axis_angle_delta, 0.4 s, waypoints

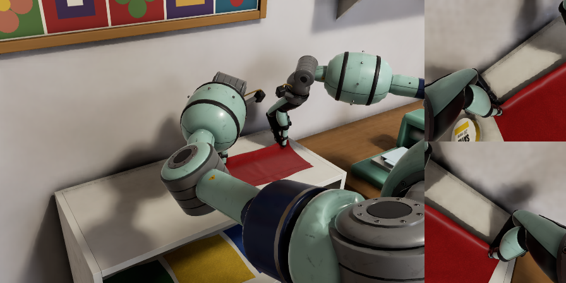R 666 -187 28, -26 1 -97, 97 -2 -26, 0, tips 15 38 125, 16 52 126, 6 45 63, -10 43 56. L 671 6 28, -26 1 -97, -96 2 26, 0, tips 15 -40 126, 18 -52 126, 6 -45 63, -10 -43 56. Camera -82 498 566, 75 -46 -48, -52 -85 0

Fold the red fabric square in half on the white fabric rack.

right position: 0.0 0.0 0.0; gripper: 2.8; thumb: 0.0 -2.1 -0.1; index: -0.1 2.6 0.0; middle: 0.0 -0.2 1.1; ring: 0.0 -0.3 1.0
left position: 0.0 0.0 0.0; gripper: 2.7; thumb: 0.0 2.3 -0.2; index: -0.4 -2.2 -0.1; middle: 0.0 0.1 1.1; ring: 0.0 0.3 0.9
